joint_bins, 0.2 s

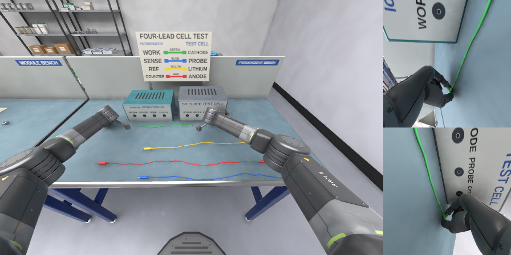R joints 73 14 -80 58 15 -79 31, 679 -208 14, 6 -70 -71, 100 9 0, 1, tips 15 36 125, 15 59 127, 6 44 74, -10 41 66, -22 39 59. L joints 71 40 -72 52 21 -56 16, 676 512 15, 0 71 -71, -100 0 0, 1, tips 15 -34 124, 18 -56 126, 6 -44 74, -10 -41 65, -21 -40 59. Torso joints 279. Base. Head 0 40. Camera 104 1 523, 73 0 -68, 0 -100 0

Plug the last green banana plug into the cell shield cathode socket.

128 128 128 128 128 128 128 1 132 152 112 134 105 111 128 128 126 128 128 126 129 128 126 128 128 128 128 128 128 128 0 129 117 121 130 139 120 128 128 127 128 128 126 128 128 126 128 128 128 128 128 128
